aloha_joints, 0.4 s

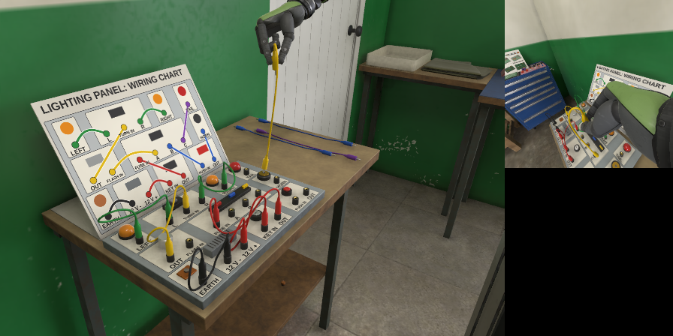R joints -42 94 108 14 124, 415 -307 1154, -1 68 -74, 100 -1 -2, 0, tips 16 37 124, 15 59 127, 7 45 63, -10 44 55. Torso joints 940. Camera 487 516 1332, -3 -88 -47, -100 3 1
[-0.740, 1.643, 1.884, 0.253, 2.170, 0.00, 0.016, 0.037, 0.124, 0.015, 0.059, 0.127, 0.007, 0.045, 0.063, -0.010, 0.044, 0.055, 0.940]

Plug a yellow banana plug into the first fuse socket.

[-0.745, 1.647, 1.880, 0.270, 2.181, 0.00, 0.018, 0.053, 0.119, 0.018, 0.041, 0.121, 0.007, 0.045, 0.063, -0.010, 0.044, 0.055, 0.940]
